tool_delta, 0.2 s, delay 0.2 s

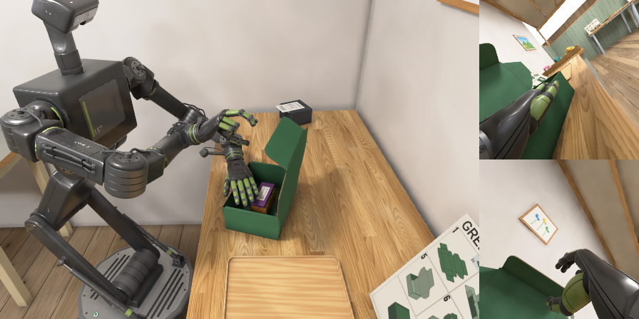R 4 462 848, 90 31 -32, 29 -95 -11, 56, tips 15 11 124, 24 83 126, 6 83 125, -10 40 66, -21 39 59. L -39 730 863, 8 90 -43, -16 44 88, 27, tips 55 -104 75, 27 -142 98, 4 -150 106, -18 -145 97, -40 -123 85. Base. Camera 1543, -2 55 84, 100 5 0

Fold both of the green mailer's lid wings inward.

R500500498500500500501t500500500i500500500m500500500r500500500l500500500 L501503505499500500501t500500501i500499500m500497496r500500500l500500499 B500500500
